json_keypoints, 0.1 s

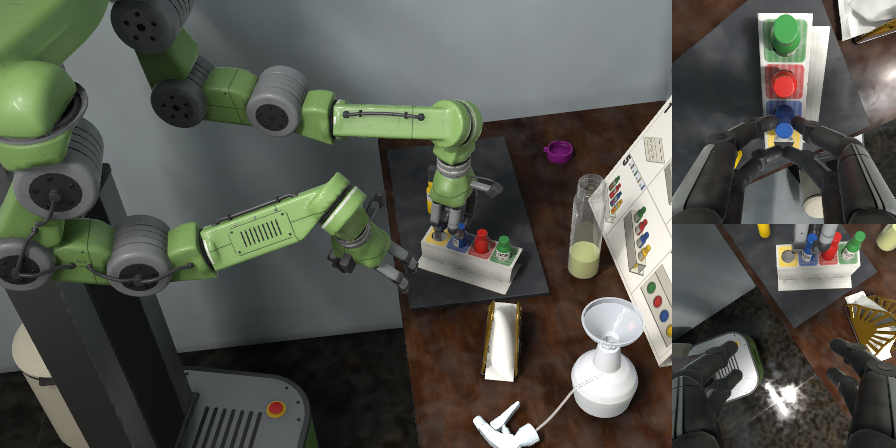R 461 1 168, 12 35 -93, 95 -32 0, 100, tips 18 -58 146, 18 58 146, -18 58 147, -18 -58 147. L 571 191 91, -3 2 -100, -31 -95 -1, 12, tips 18 14 146, 18 -14 146, -18 -7 144, -18 6 143. Base. Camera 734 -1068 1358, -21 68 -70, 98 19 -11
{"right": {"points": [447.3, -41.7, 279.6, 404.4, 19.4, 168.3, 518.0, -18.3, 168.1], "thumb": [18.4, -57.6, 146.2], "index": [18.4, 58.1, 146.4], "middle": [-18.4, 58.0, 146.6], "ring": [-18.4, -57.9, 146.6]}, "left": {"points": [573.9, 187.6, 210.8, 565.6, 175.2, 90.6, 575.7, 205.9, 91.1], "thumb": [18.4, 14.3, 146.1], "index": [18.4, -14.1, 146.4], "middle": [-18.4, -7.4, 143.6], "ring": [-18.4, 5.9, 143.2]}, "base": [0.0, 0.0, 0.000]}

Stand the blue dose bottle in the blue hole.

{"right": {"points": [447.4, -41.6, 279.7, 404.4, 19.6, 168.3, 518.2, -18.2, 168.1], "index": [18.4, 57.9, 146.3], "middle": [-18.4, 58.4, 146.5], "ring": [-18.4, -58.2, 146.6]}, "left": {"points": [573.5, 187.8, 209.3, 564.6, 174.6, 89.2, 575.2, 206.8, 89.6], "thumb": [18.4, 15.8, 146.1], "index": [18.4, -15.6, 146.4], "middle": [-18.4, -8.9, 143.7], "ring": [-18.4, 7.5, 143.3]}}
